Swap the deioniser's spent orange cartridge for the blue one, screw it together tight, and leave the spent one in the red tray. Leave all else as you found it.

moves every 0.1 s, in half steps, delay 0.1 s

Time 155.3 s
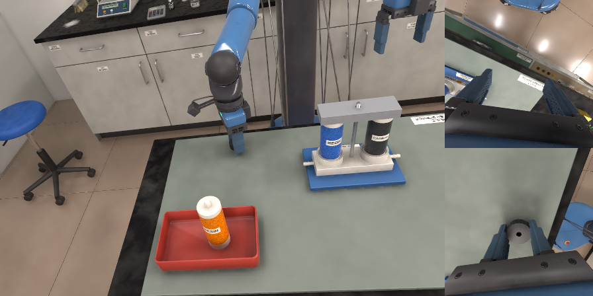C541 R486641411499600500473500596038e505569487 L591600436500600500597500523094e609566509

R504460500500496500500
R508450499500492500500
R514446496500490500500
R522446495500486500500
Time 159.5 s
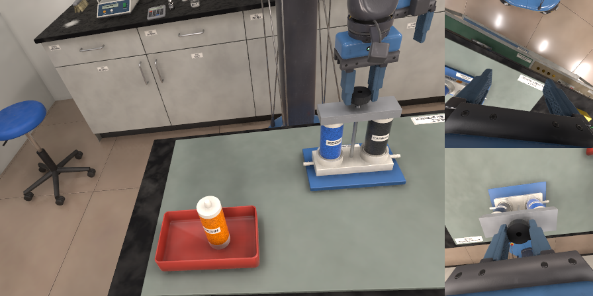C541 R551596382500600500400500498038e532544460 L591600436500600500597500523094e609566509

R499506503
hold
R500502500
R500502500501500502500
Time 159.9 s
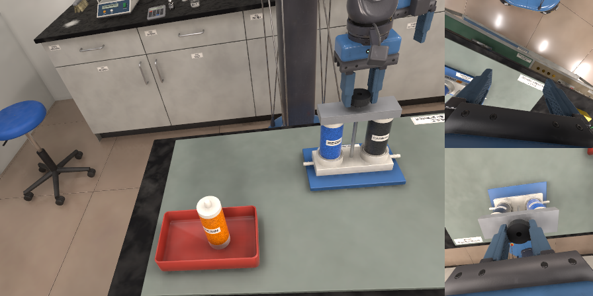C541 R551597382500600500400500498038e532545460 L591600436500600500597500523094e609566509

hold
hold
hold
R499502503501510502500
R499502503501524502500
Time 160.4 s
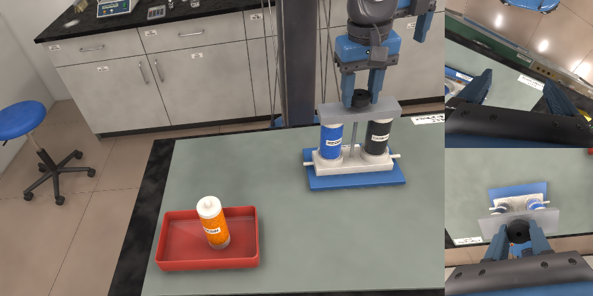C541 R551597382500600500400500498038e532544460 L591600436500600500597500523094e609566509

R498504501501536502500
R500504500501548502500
R500504500501562502500
R500504500501572502500
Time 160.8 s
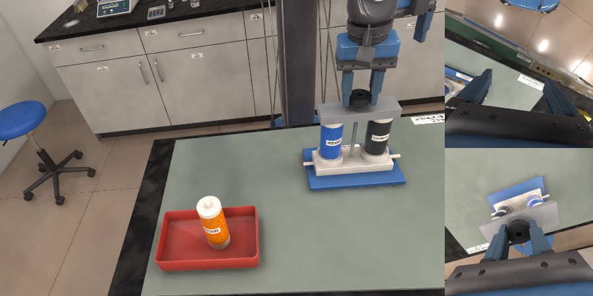C541 R551597382500600500403500524038e532544460 L591600436500600500597500523094e609566509

R500502500501576502500
R500502500501576502500
R500504500501576502500
R500504500501576502500
